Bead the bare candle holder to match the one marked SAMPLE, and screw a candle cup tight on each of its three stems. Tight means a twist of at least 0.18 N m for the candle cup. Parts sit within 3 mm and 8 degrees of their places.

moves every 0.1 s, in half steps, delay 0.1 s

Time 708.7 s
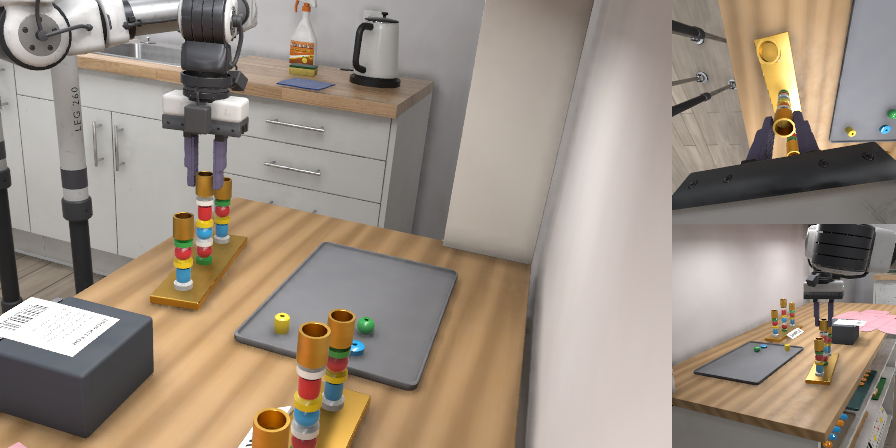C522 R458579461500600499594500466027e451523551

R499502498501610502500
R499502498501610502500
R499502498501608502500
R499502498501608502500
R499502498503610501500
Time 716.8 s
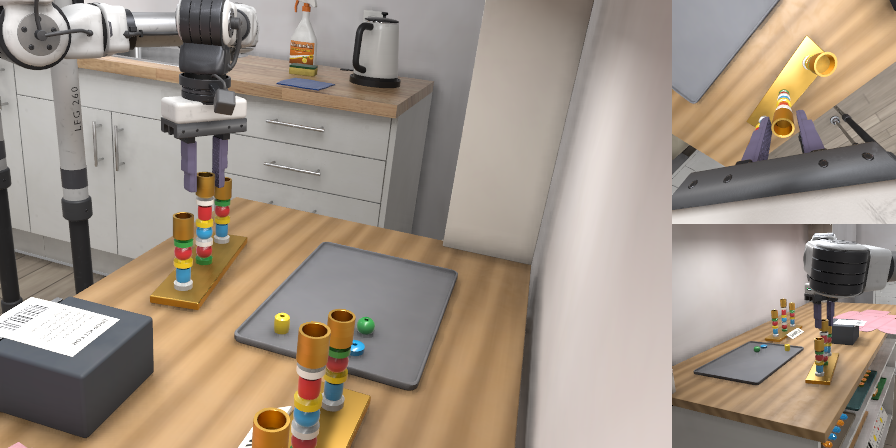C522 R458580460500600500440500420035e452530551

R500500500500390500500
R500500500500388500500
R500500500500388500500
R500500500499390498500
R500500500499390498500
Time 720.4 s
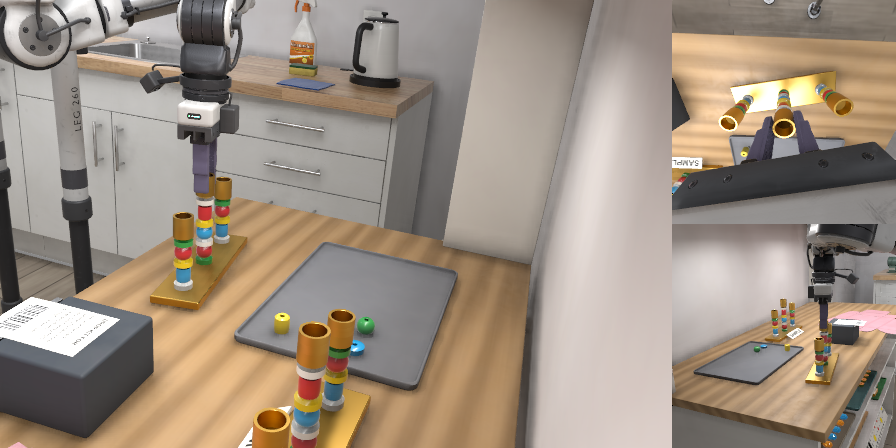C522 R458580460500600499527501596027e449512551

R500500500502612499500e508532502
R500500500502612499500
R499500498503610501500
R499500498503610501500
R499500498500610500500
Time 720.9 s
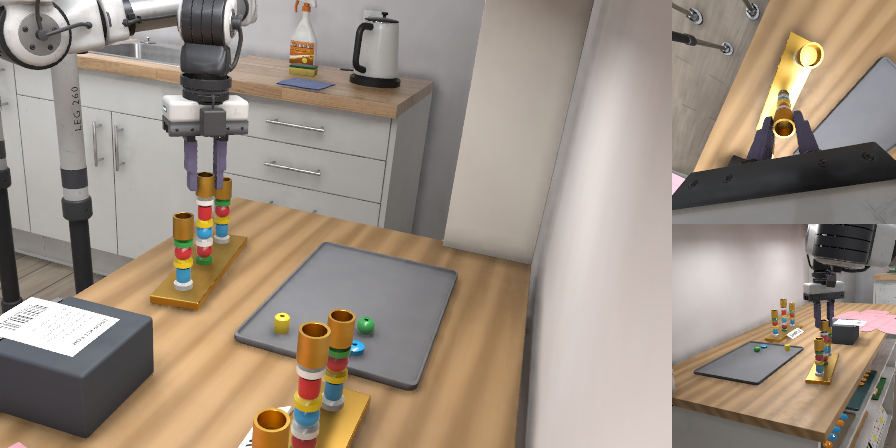C522 R458580461500600500597500526027e450519551

R499500498500610500500
R499500498500612500500
R499500498501612502500e506528499
R499500498501610502500
R499500498501610502500
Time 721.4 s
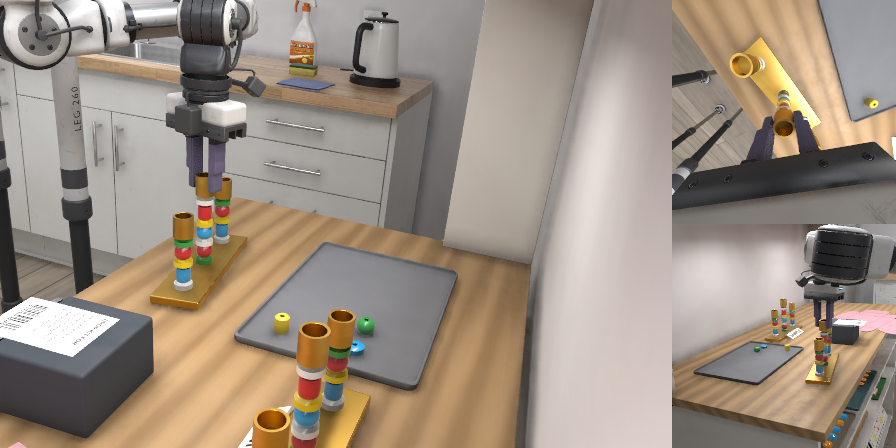C522 R458580461500600500572499430027e451526551

R497500499501612502500
R497500499501612502500
R497500499503610501500
R497500499503610501500
R497500499503610501500
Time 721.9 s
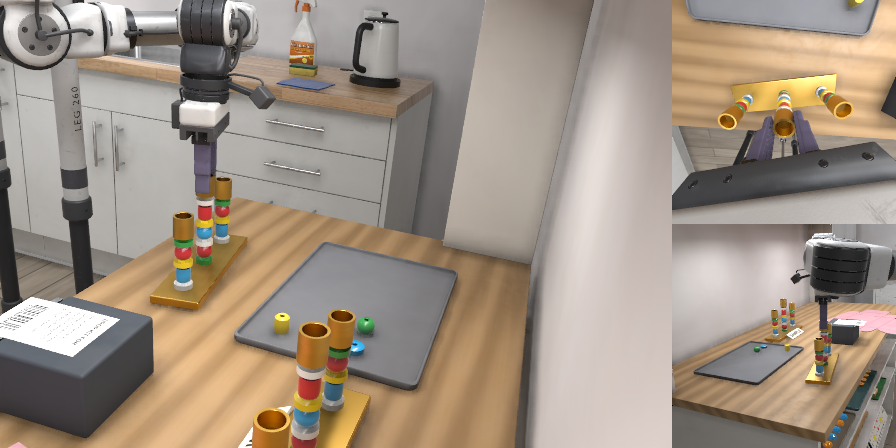C522 R458580460500600499477499403027e452531551

R497500499503610501500e506520494
R497500499503612501500
R497500499503604501514
R498500501503568501508
hold
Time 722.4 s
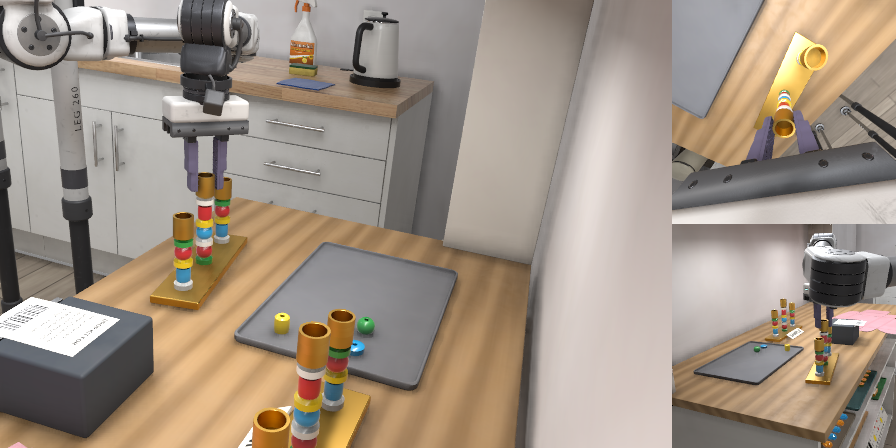C522 R458580460500600499409500458027e452535550

R498500501502492499500
R500500500500472500500
R500500500500464500500
R500500500500462500500
R500500500500462500500
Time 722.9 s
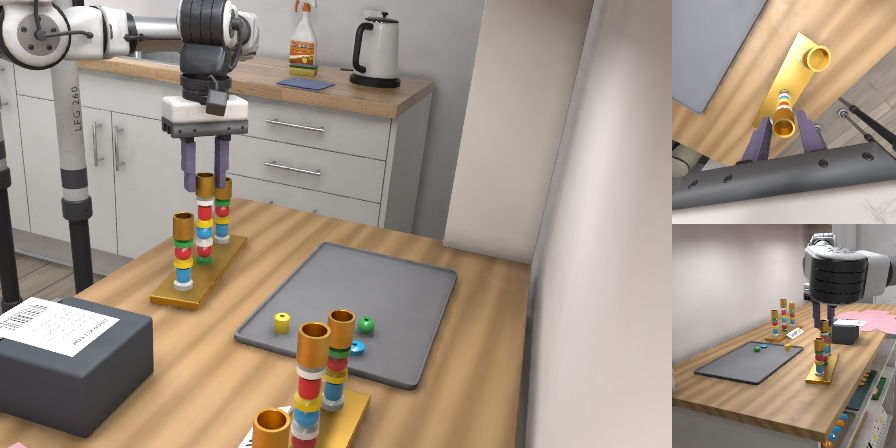C522 R458580460500600500420500439035e452534550

R500500500500458500500
R500500500500432500500
R500500500500406500500
R500500500500392500500e498486501
R500500500499388498500
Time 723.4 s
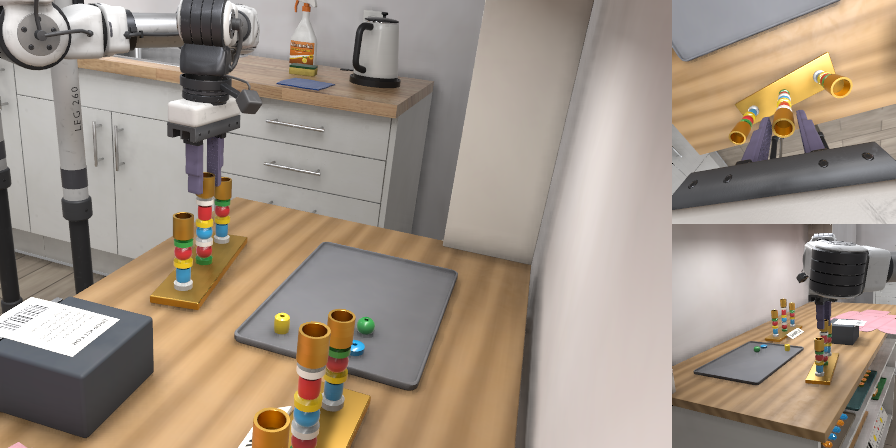C522 R458580460500600500479500402035e452530550

R500498500499388498500
R500498500500390500500e500488500
R500500500500390500500
R500502500499390498500
R500502500499390498500
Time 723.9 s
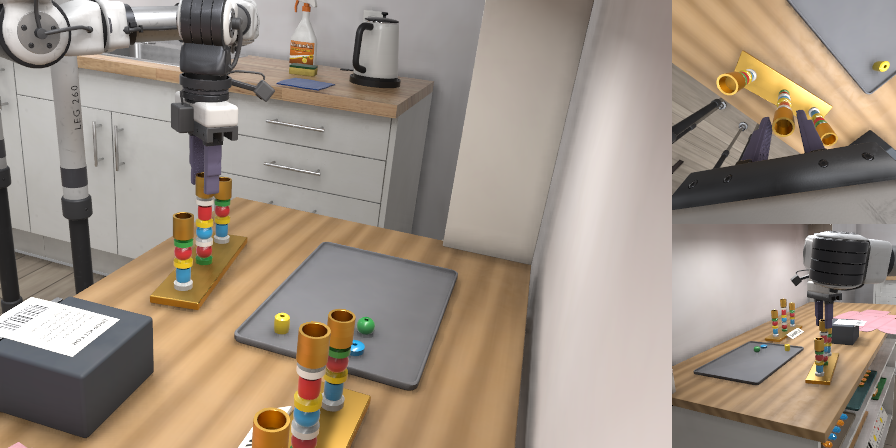C522 R458580460500600500573500432035e452526551

R500500500498388501500
R500500500498388501500
R500500500500390500500
R500500500499390498500
R500498500499390498500
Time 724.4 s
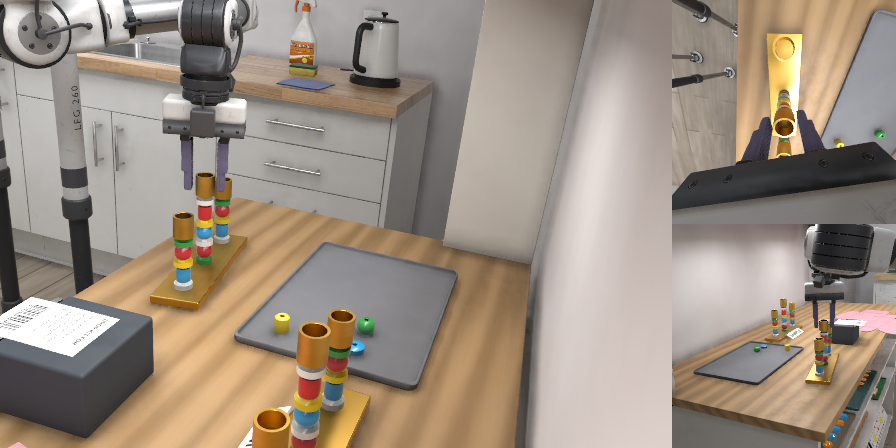C522 R458580460500600500596500528035e450520551

R500498500500388500500
R500500500500388500500
R500500500500390500500
R500500500499390498500
R500500500499390498500
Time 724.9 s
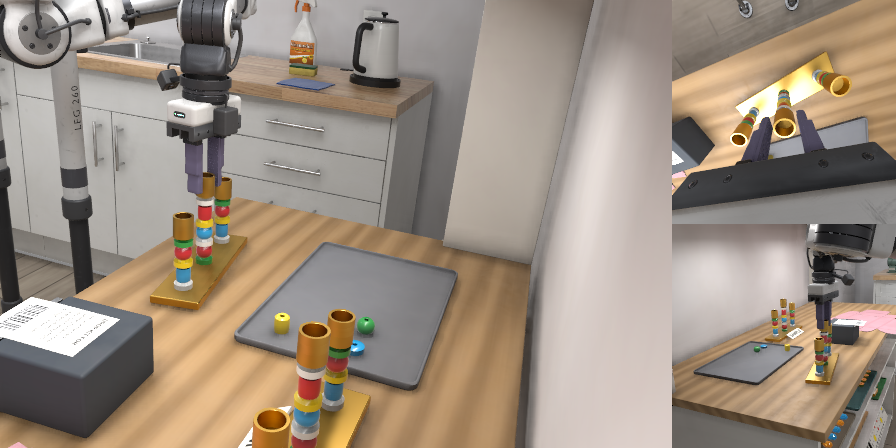C522 R458580460500600500524500597035e449512550

R500500500500390500500
R500500500500388500500e494476497
R500500500500388500500
R500500500500390500500
R500500500499396498482
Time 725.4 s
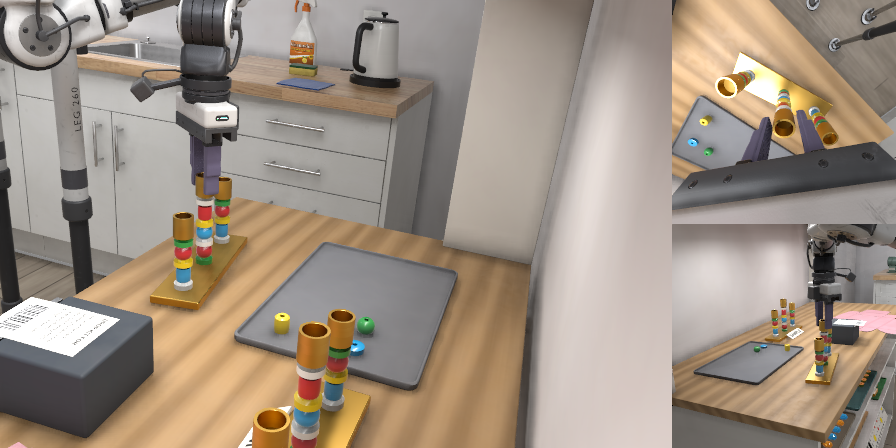C522 R458580460500600500429500570035e447504549

R500500500499432498500
R500500500500472500500
R500500500
hold
hold
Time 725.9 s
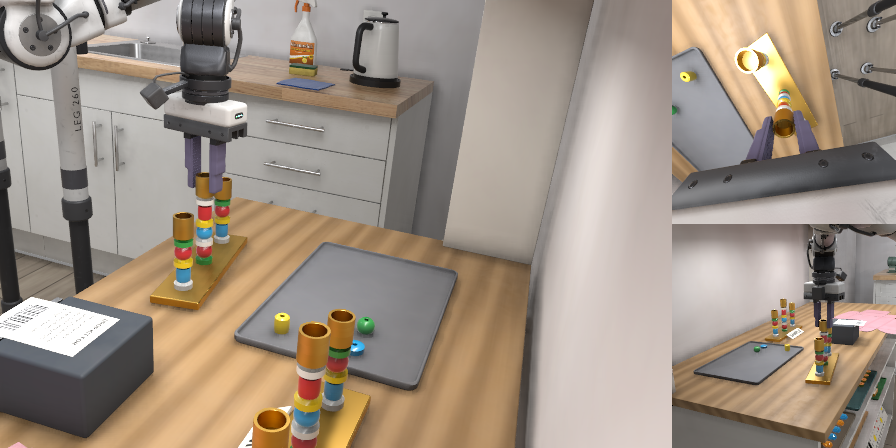C522 R458580460500600500411500545027e446501548

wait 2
R498500501500546500500
R500500500501592502500e511536508
R500500500501610502500
R500500500501612502500
R500500500501612502500
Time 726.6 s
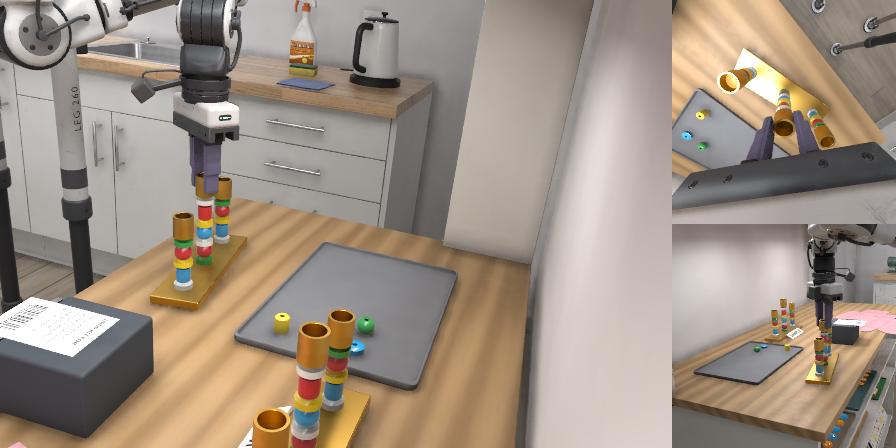C522 R458580460500600500456501590027e448508550

R500500500503610501500
R500500500503610501500
R500500500503612501500
R500500500503612501500e509530500
R500500500503610501500
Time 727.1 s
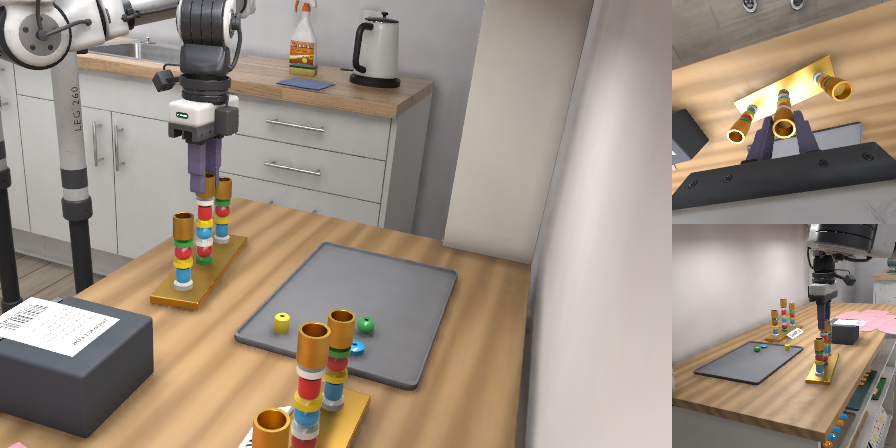C522 R458580461500600499555500584027e449516551

R499500498503610501500
R499500498502612499500
R499500498500612500500
R499500498500612500500
R499500498500612500500
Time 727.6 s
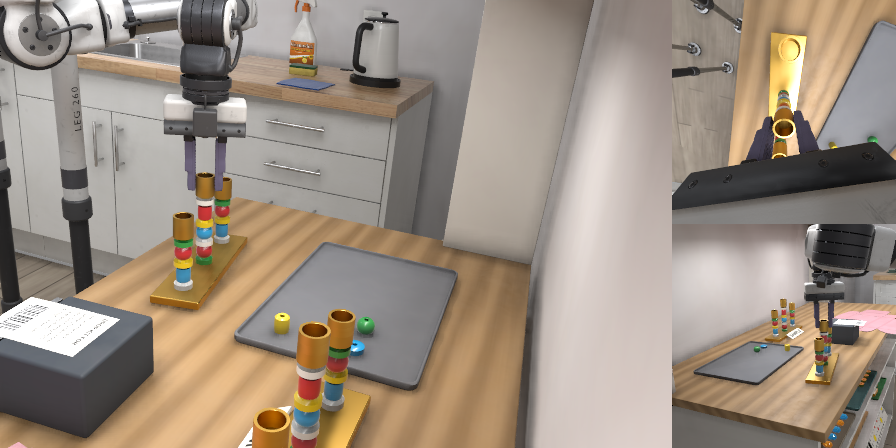C522 R458580461500600500600500496027e451522551

R499500498500610500500e505528497
R499500498501610502500
R499500498503612501500
R497500499503612501500
R497500499501612502500
